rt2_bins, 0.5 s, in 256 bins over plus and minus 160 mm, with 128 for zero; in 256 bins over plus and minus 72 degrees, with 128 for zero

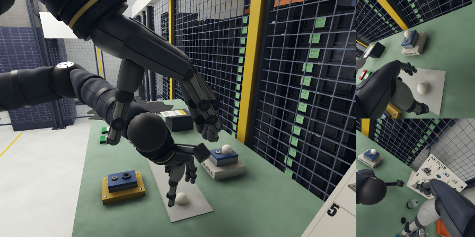R 571 -69 285, 0 0 -100, 100 0 0, 96, tips 15 -12 123, 21 106 124, 4 106 125, -13 107 122, -28 104 102. L 647 106 44, 1 0 -100, -69 -73 0, 85, tips 15 4 124, 24 -97 126, 6 -97 125, -10 -41 66, -21 -39 60. Camera 532 -312 390, 23 91 -34, 97 -25 0

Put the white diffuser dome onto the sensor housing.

0 128 128 128 128 128 128 0 128 128 128 128 128 128 128 128 128 128 128 128 128 128 128 128 127 112 128 128 128 124 128 120 128 128 143 128 128 139 128 128 128 128 128 128 128
